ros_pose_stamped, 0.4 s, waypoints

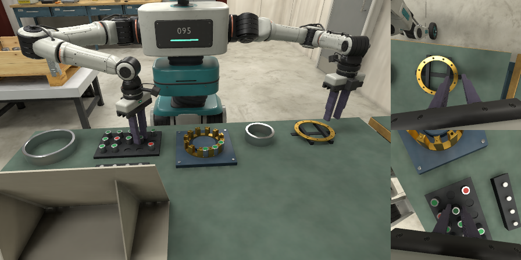R 332 -169 891, 0 0 -100, 88 -47 0, 29. L 277 546 928, 0 0 -100, -28 96 0, 34. Base. Camera 1078 24 1405, -84 1 -55, 2 100 -2
right_pose: {position: {x: 0.3322, y: -0.1688, z: 0.8907}, orientation: {x: 0.858, y: 0.514, z: 0.002, w: 0.001}}
right_gripper: {position: 0.0288}
left_pose: {position: {x: 0.2768, y: 0.5458, z: 0.9276}, orientation: {x: -0.142, y: 0.990, z: -0.002, w: 0.000}}
left_gripper: {position: 0.0340}
base: {forward: 0.0000, left: 0.0000, turn_left: 0.000}

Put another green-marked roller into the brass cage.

right_pose: {position: {x: 0.3321, y: -0.1687, z: 0.8896}, orientation: {x: 0.856, y: 0.517, z: -0.001, w: 0.000}}
right_gripper: {position: 0.0000}
left_pose: {position: {x: 0.2770, y: 0.5455, z: 0.9279}, orientation: {x: -0.146, y: 0.989, z: -0.006, w: 0.002}}
base: {forward: -0.0007, left: 0.0000, turn_left: 0.000}
